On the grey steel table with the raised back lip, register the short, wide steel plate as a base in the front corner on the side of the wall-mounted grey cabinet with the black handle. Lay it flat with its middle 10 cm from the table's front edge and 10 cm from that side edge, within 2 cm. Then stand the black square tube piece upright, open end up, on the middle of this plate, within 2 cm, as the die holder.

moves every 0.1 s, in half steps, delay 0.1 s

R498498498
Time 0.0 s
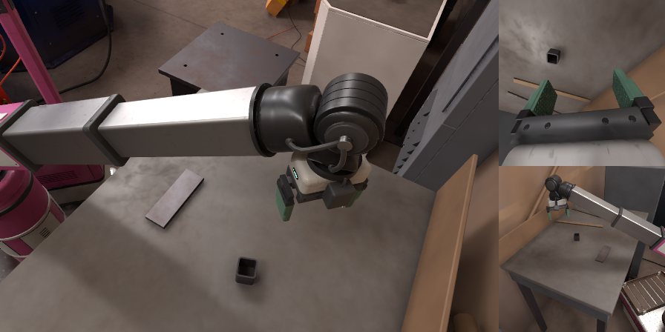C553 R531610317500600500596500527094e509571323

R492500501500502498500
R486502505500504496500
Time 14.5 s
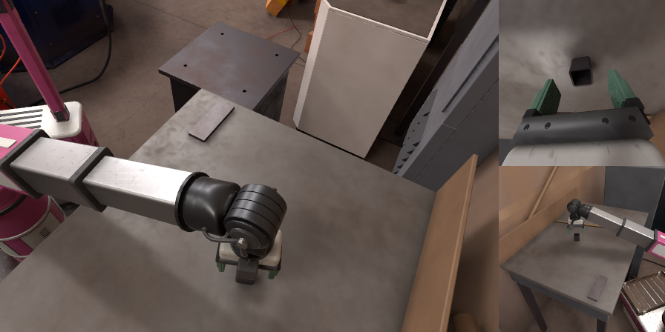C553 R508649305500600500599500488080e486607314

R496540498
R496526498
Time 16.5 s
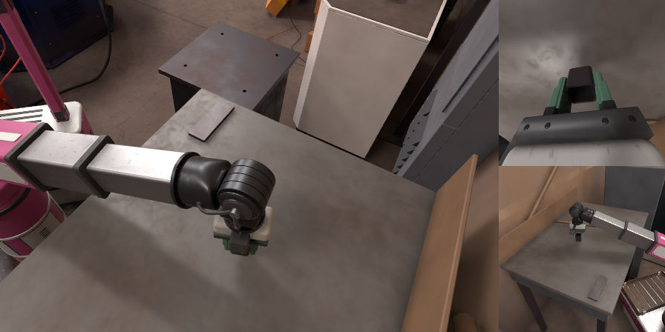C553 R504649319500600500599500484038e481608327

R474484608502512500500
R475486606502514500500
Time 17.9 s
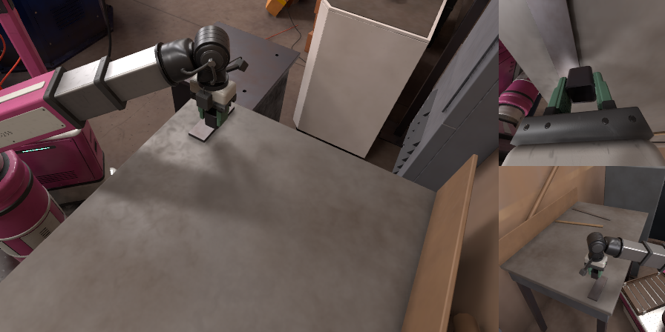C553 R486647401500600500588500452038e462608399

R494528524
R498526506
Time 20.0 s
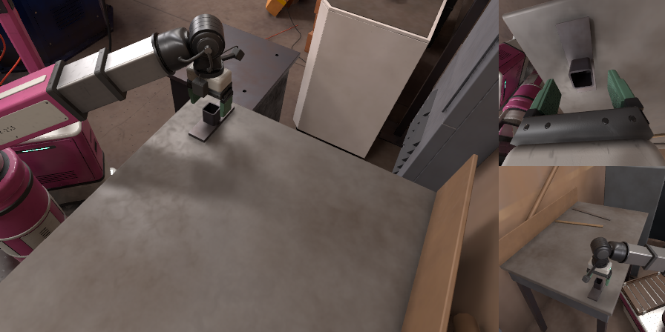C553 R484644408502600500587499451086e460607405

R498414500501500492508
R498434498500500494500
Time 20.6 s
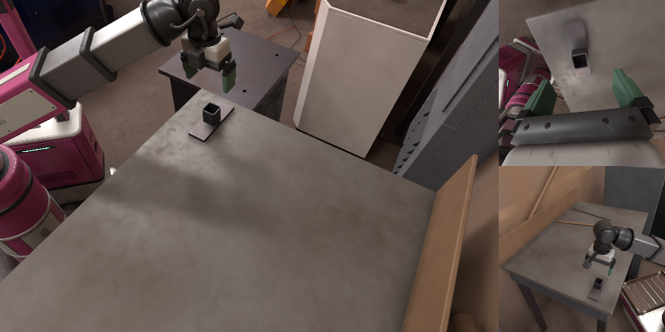C553 R484627409507600501587494451094e458590405

hold
hold
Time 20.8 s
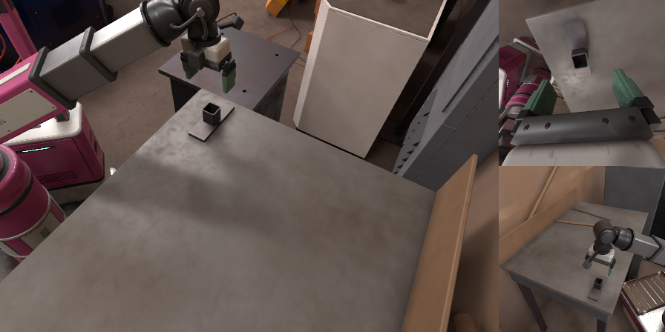C553 R484627409507600500587494451094e458590405

hold
hold
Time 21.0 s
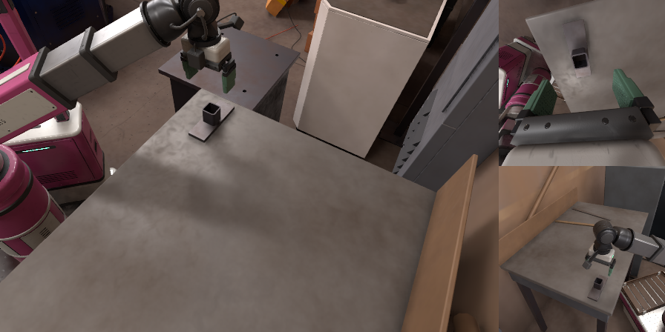C553 R484627409507600500587494451094e458590405

hold
hold
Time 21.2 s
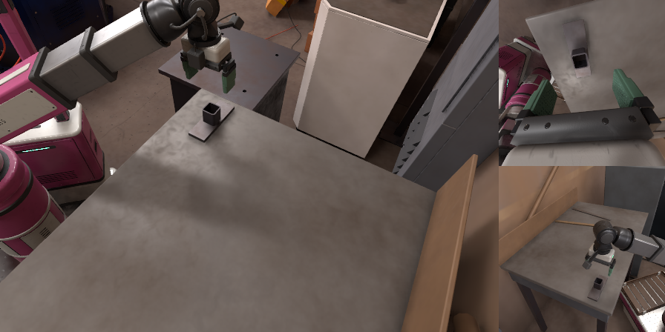C553 R484627409507600500587494451094e458590405

done
